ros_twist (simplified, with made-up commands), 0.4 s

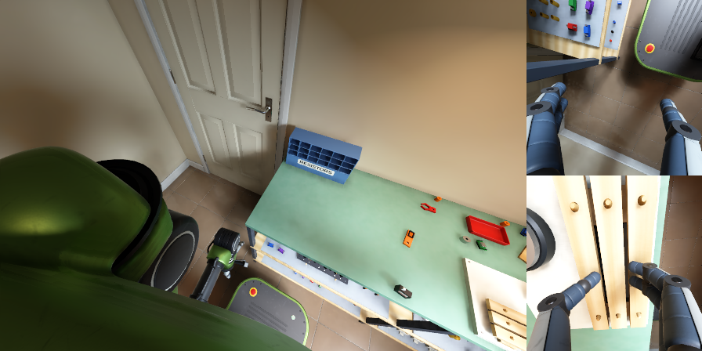R 434 -769 857, -1 0 -100, -100 -1 1, 39, tips 0 -28 145, 12 28 147, -12 28 147. L 204 240 705, 26 4 -97, -95 -15 -26, 126, tips 0 75 145, 12 -74 147, -12 -74 147. Base. Camera 98 32 1578, 54 29 -79, 46 -89 0

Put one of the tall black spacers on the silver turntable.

right_twist: {linear: {x: -0.003, y: 0.040, z: 0.037}, angular: {x: -0.01, y: -0.03, z: 0.04}}
right_gripper: {position: 0.042}
right_thumb: {thumb_x: 0.000, thumb_y: 0.000, thumb_z: 0.000}
right_index: {index_x: 0.000, index_y: 0.000, index_z: 0.000}
right_middle: {middle_x: 0.000, middle_y: 0.000, middle_z: 0.000}
left_twist: {linear: {x: 0.014, y: -0.007, z: 0.035}, angular: {x: -0.04, y: -0.10, z: 0.17}}
left_gripper: {position: 0.111}
left_thumb: {thumb_x: 0.000, thumb_y: -0.030, thumb_z: 0.000}
left_index: {index_x: 0.000, index_y: 0.030, index_z: 0.000}
left_middle: {middle_x: 0.000, middle_y: 0.030, middle_z: 0.000}
cmd_vel: {linear: {x: 0.000, y: 0.000}, angular: {z: 0.000}}
